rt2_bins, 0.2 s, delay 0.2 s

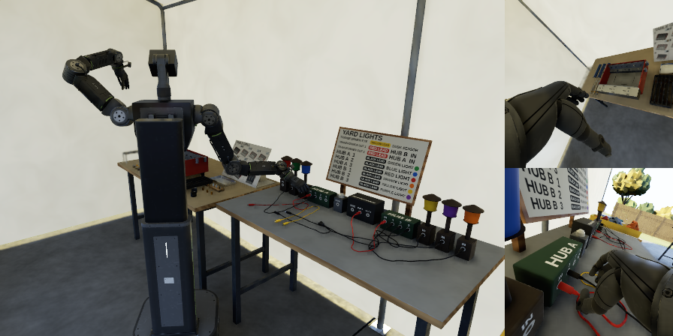R 181 -733 892, 11 -46 -88, -83 -53 18, 16, tips 14 20 91, 14 59 92, 5 37 62, -9 34 55, -18 33 50. L 480 305 1465, 0 0 -100, -100 0 0, 81, tips 13 10 103, 18 -89 104, 3 -90 105, -11 -90 102, -24 -88 86. Base. Camera -1617 -315 1570, 96 -6 -28, -6 -100 0

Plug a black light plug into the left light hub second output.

0 124 136 130 129 125 138 204 128 128 128 128 128 128 128 128 128 128 128 128 128 128 128 128 128 128 128 128 128 0 128 128 128 128 128 128 128 128 128 128 128 128 128 128 128 128 128 128
